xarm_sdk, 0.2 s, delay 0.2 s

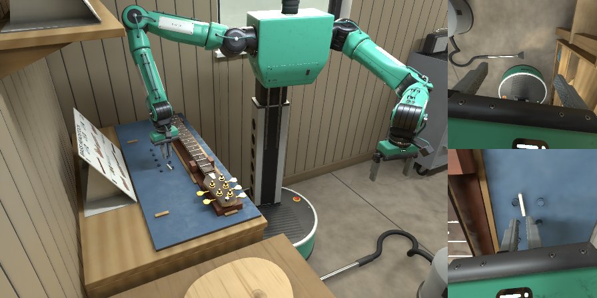R 226 -581 76, 1 0 -100, 37 -93 0, 14. L 702 130 197, 0 0 -100, 0 -100 0, 110. Base. Camera 1442 -557 833, -84 16 -52, 20 98 -2
right.set_servo_cartesian([226.0, -580.8, 76.3, -179.9, -0.4, 21.5])
right.set_gripper_position(108)
left.set_servo_cartesian([702.1, 129.7, 196.8, -179.9, 0.1, 0.1])
left.set_gripper_position(850)
base.move(0.0, 0.0, 0.0)

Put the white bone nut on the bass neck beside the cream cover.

right.set_servo_cartesian([225.5, -580.6, 62.9, -180.0, -0.3, 21.5])
left.set_servo_cartesian([701.7, 130.3, 196.9, -180.0, 0.1, 0.1])
base.move(-0.1, -0.1, 0.0)
